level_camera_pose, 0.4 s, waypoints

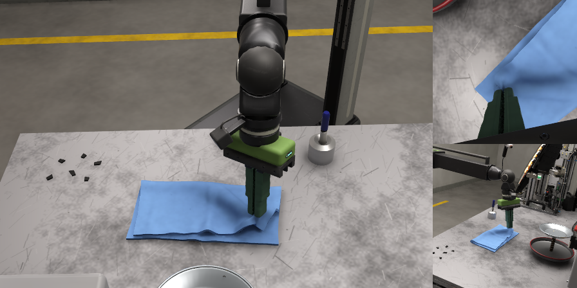R 46 708 600, -1 98 -20, -80 11 59, 3. Camera 756, -2 68 73, 100 4 0
R512677400499598480420511559003

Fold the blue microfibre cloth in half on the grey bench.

R511678398499599487420507560000
